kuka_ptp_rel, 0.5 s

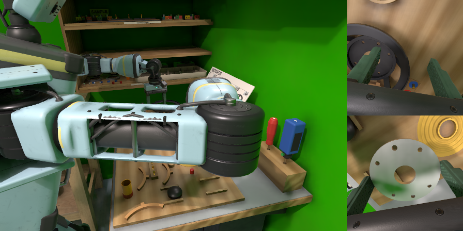R joints 110 49 -97 108 -93 83 -81, 469 -233 102, 0 0 -100, 63 78 0, 103. L joints 103 36 -86 77 -96 88 -62, 584 239 99, 1 -1 -100, -97 23 -1, 74. Torso joints 456. Base. Camera 72 -657 505, 52 75 -42, 81 -58 -3

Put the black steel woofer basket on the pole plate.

R: PTP_REL {A1 -1.36, A2 -13.26, A3 1.36, A4 -0.28, A5 -0.89, A6 1.01, A7 36.45}
R: GRIP(93.2)
L: PTP_REL {A1 0.91, A2 -10.94, A3 0.76, A4 -30.22, A5 0.07, A6 -0.86, A7 -6.90}
L: GRIP(68.1)
